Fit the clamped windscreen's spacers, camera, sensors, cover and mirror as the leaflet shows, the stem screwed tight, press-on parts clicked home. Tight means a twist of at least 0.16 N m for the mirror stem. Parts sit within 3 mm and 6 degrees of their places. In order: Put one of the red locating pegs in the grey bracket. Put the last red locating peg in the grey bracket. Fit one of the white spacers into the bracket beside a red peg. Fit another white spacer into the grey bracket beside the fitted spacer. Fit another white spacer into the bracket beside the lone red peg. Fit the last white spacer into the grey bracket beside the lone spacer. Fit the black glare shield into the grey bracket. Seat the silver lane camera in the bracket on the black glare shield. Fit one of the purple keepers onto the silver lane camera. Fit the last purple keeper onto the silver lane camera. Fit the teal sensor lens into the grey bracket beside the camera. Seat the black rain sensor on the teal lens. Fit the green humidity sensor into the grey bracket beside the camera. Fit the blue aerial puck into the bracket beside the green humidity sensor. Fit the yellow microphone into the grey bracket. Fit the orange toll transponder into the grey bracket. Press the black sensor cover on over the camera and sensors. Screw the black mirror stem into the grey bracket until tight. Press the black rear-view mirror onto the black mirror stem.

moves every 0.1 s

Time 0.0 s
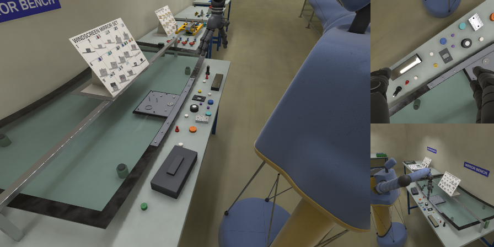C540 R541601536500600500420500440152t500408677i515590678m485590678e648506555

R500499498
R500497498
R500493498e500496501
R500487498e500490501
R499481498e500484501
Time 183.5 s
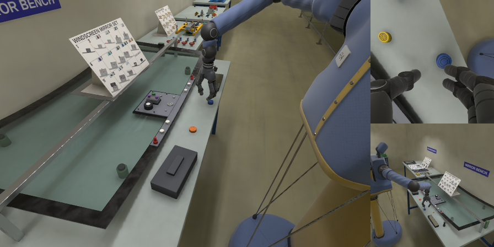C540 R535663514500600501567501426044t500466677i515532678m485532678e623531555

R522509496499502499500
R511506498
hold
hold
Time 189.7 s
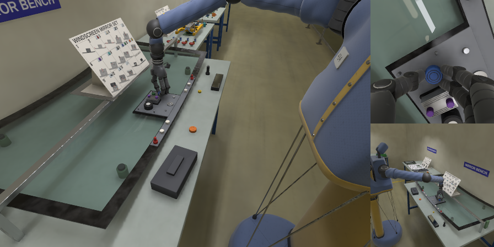C540 R463660519500600501565500424026t500476676i515525678m485524678e561529536

R501504499
R501504499
R501504499
R501504499e494503496
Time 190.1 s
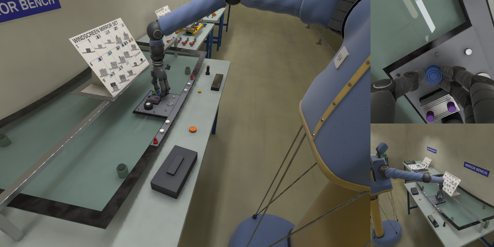C540 R463663519500600501565500424026t500476676i515525678m485524678e561530536

R501505498
hold
R501503499
R501498499
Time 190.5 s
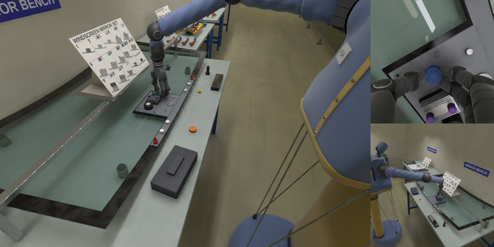C540 R463663519500600500565500424025t500476676i515525677m485524678e560530536

hold
hold
Rt500508498i500492498
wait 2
Rt500504499i500496499m500496499
Rt500500499i500501500m500501500
Rt500499500i500502500m500502500
Rt500498500i500503500m500503500
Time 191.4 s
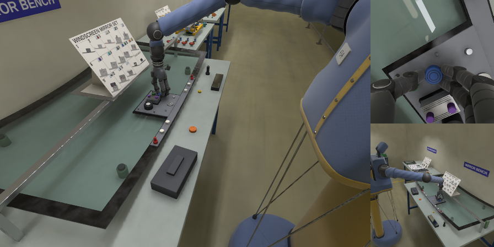C540 R463663519500600501565500424030t500474676i515527678m485526678e560530536

Rt500497500i500503500m500503500
Rt500497500m500503500
Ri500501500m500503500
Rt500498500
R504494500m500501500
R511488503500501500500
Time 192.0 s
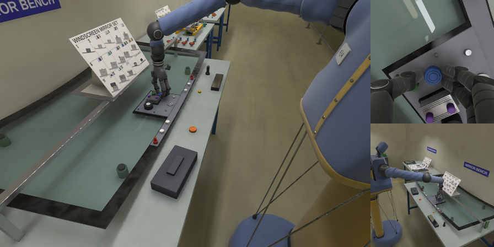C540 R464662520500600501565500424036t500470676i515529678m485529678e561529536

R523485509500503500500t500499500
R536487516500504500500
R545490520500505499500
R550492522500505499500e543496520
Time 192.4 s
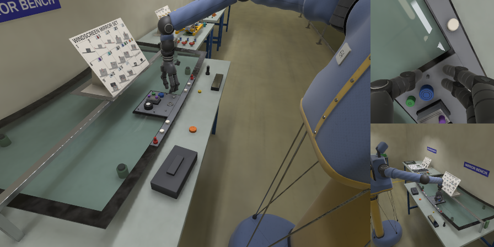C540 R479658527500600501560500420037t500470676i515529678m485529678e575527543

R549494521500505500500
R550495522500505500500
R550497521500505499500
R550497522500506499500
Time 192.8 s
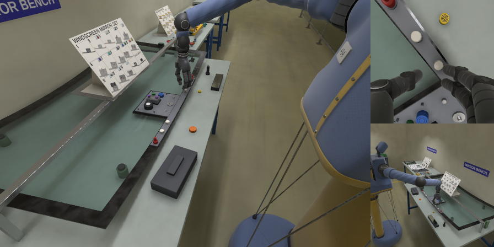C540 R500656536500600501555501416037t500470676i515529678m485529678e596526551

R550500522500506499500
R550503522500505499500
R547509520500505500500
R540516517500505500500
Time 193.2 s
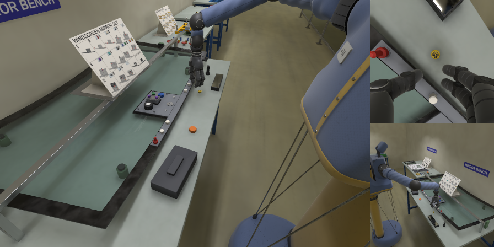C540 R520659546500600501548501412037t500470676i515529678m485529678e617529555

R529520512500504499500e518505502
R514521505e504503499
R504515501500501500500e495502500
R501506499e496502500
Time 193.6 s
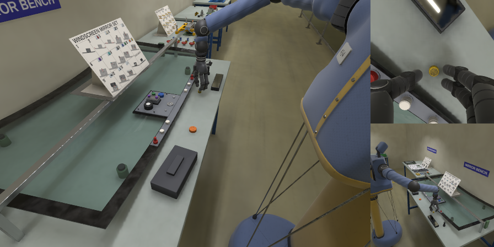C540 R526667548501600500545500411037t500470676i515529678m485529678e621530555

Re499502500
hold
R501498499
R500499499t500501500i500499500m500497499
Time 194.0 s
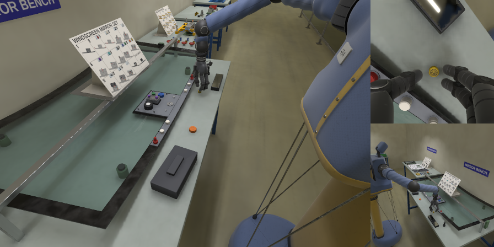C540 R526667548501600501545500411037t500470676i515529678m485529678e622531555

R500501499t500508498i500494499m500493498
R500503499500501501500t500502500i500498500m500497500
R501504499t500509498i500493499m500493499
R501504499t500501500i500499500m500499500
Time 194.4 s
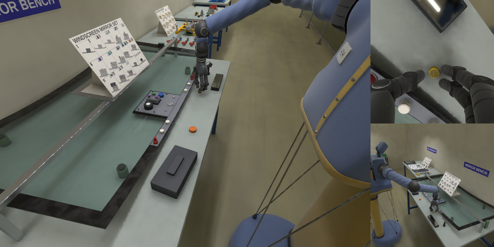C540 R526669548500600500544500410024t500476675i515524677m485523677e622531555

R501503498t500498501i500501501m500502501
R500503498
R501504499
R501504499m500501500
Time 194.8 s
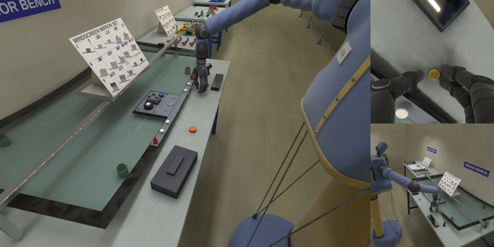C540 R526672548500600500544500410030t500473676i515526678m485526678e621532555

R501504499
R501503499
R501501499
R501498499
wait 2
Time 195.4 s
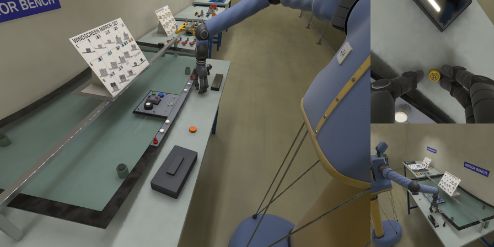C540 R526673548500600500544500410030t500473676i515526678m485526678e620532555

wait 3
Rt500504500i500496500m500496500
Rt500505500i500495500m500495500
Ri500495500m500495500
Rt500505500i500495500m500495500
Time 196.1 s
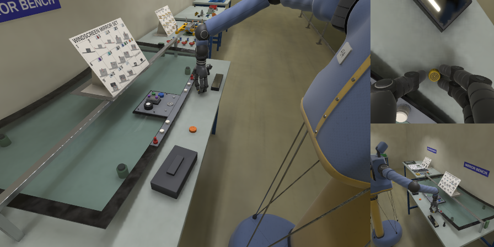C540 R526673548500600500544500410021t500478676i515521678m485521678e620532555

Rt500504500i500495500m500495500
Rt500505500i500495500m500495500
Rt500499500i500494500m500495500
Rt500502499i500498499m500498499
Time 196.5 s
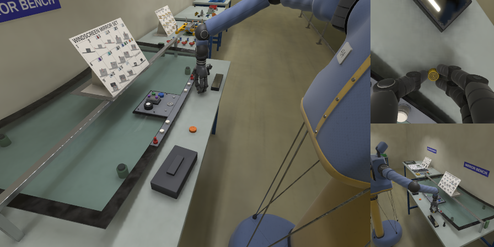C540 R526673548500600500544500410015t500479677i515517679m485517679e620532555

Rt500506498i500496498m500496498
Rt500511496i500495497m500495497
Rt500511496i500494498m500494498
Ri500493498m500494498
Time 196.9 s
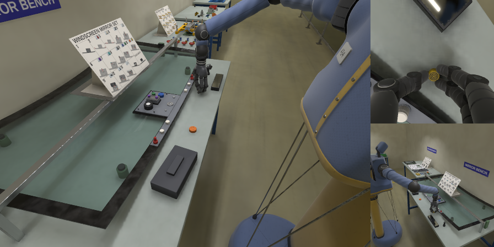C540 R526673548500600500544500410012t500482676i515517678m485516678e620532555

hold
Ri500492497
hold
R500497498t500505498i500494498m500497499
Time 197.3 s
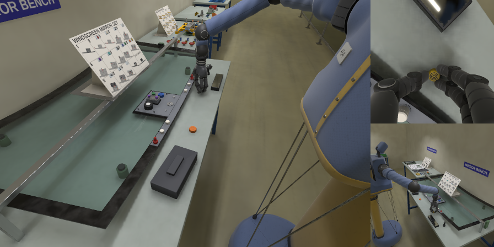C540 R526673548500600500544500410011t500482676i515517678m485515677e620532555

R500488498
R498478496500500499500
R493472488
R485471478
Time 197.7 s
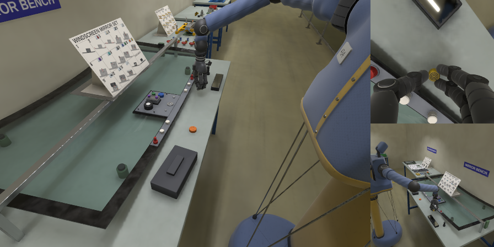C540 R524664545500600500544500410011t500482676i515517678m485515677e621531555

R477475469t500507497i500493497m500497499
R472482463t500508497i500492497m500496499e468495496
R469488459i500493498m500497499e461494494
R469491457t500506498i500495498
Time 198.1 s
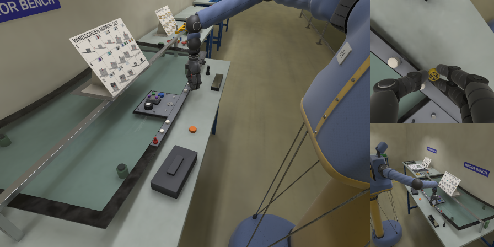C540 R511658530501600501544500410012t500482676i515517678m485516678e609528554

R469494457m500497499
R470496457
R469496457e458501488
R468496457e457498487
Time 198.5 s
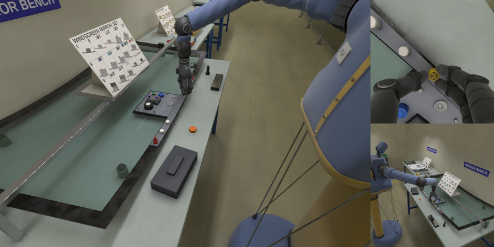C540 R498657512501600501544500410012t500482676i515517678m485516678e592528550

R468497457i500494498m500496499
R468498457t500507498
R469499457
R470499458e459502481
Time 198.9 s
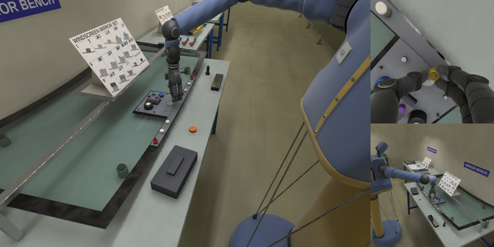C540 R484657495501600500544500410012t500482676i515517678m485516678e574528543

R470499459t500507497m500495498e460502480
R473501463t500508497i500493498e464505481
R481505473e473505485
R488506483e482507490
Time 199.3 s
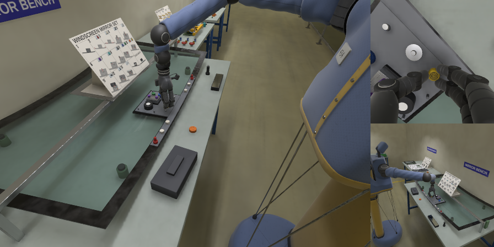C540 R474659482501600500544500410012t500482676i515517678m485516678e558529534

R496504491t500509496i500492497m500494498e491506496
R500501497
hold
hold
